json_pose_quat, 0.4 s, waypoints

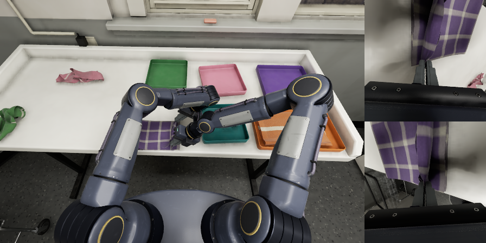R 401 39 37, 0 61 -79, 0 -79 -61, 3. L 534 23 37, 1 62 -79, 0 79 62, 2. Base. Head 0 56. Camera 45 -1 749, 56 0 -83, 0 -100 0
{"right": {"position": [0.401, 0.039, 0.037], "rotation": [0.324, -0.946, 0.001, 0.000], "gripper": 0.003}, "left": {"position": [0.534, 0.023, 0.037], "rotation": [0.002, 0.001, 0.945, 0.327], "gripper": 0.002}, "base": [0.000, 0.000, 0.000], "head": [0.001, 0.979]}

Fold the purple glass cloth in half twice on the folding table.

{"right": {"position": [0.400, 0.040, 0.028], "gripper": 0.000}, "left": {"position": [0.534, 0.023, 0.028], "rotation": [0.003, 0.001, 0.945, 0.327], "gripper": 0.001}, "head": [0.000, 0.979]}
